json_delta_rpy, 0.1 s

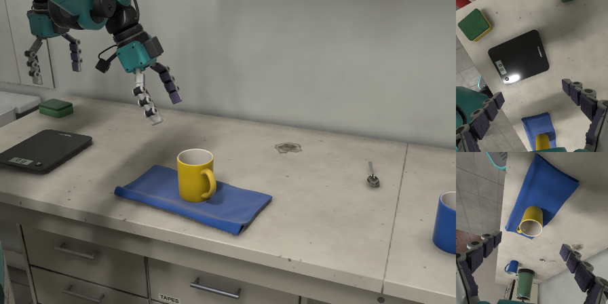R 467 153 202, 34 -25 -91, 59 80 0, 116. L 282 487 208, 0 0 -100, 81 59 0, 116. Camera 189 -809 582, 36 83 -43, 92 -40 -1

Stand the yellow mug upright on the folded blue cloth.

{"done": true}
